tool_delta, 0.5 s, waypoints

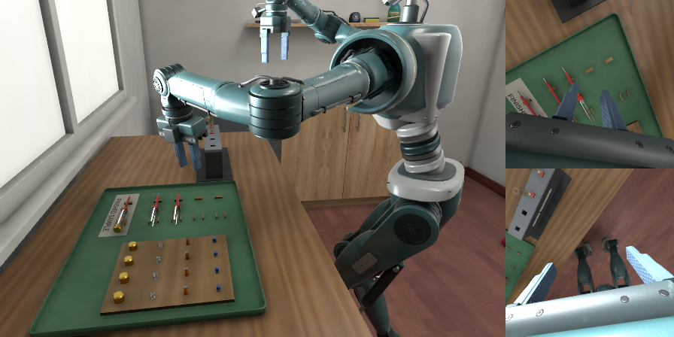R 71 111 1210, 0 100 0, 55 0 84, 110. L -155 326 839, 10 98 16, 85 0 -52, 34. Base. Camera 442, 0 38 93, 100 0 0

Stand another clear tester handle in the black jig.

R500500500500500500500 L450506511518526446500 B500500500
